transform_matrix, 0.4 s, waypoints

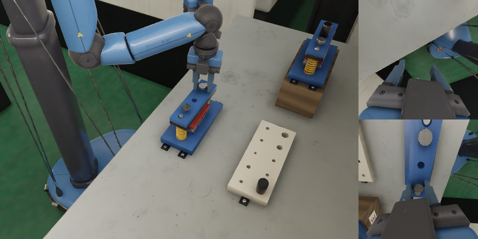R 396 -184 132, 0 0 -100, -95 32 0, 33. L 418 126 147, 0 0 -100, -97 -25 0, 68. Base. Camera 249 -937 789, 7 68 -73, 100 -9 0
right matrix: -0.322 -0.947 -0.002 0.396 -0.947 0.322 0.003 -0.184 -0.002 0.003 -1.000 0.132; gripper: 0.033
left matrix: 0.254 -0.967 -0.003 0.418 -0.967 -0.254 0.003 0.126 -0.004 0.002 -1.000 0.147; gripper: 0.068
base: 0.000 0.000 0.000

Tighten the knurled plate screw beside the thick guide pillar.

right matrix: 0.594 -0.804 -0.003 0.396 -0.804 -0.594 0.000 -0.185 -0.002 0.002 -1.000 0.132
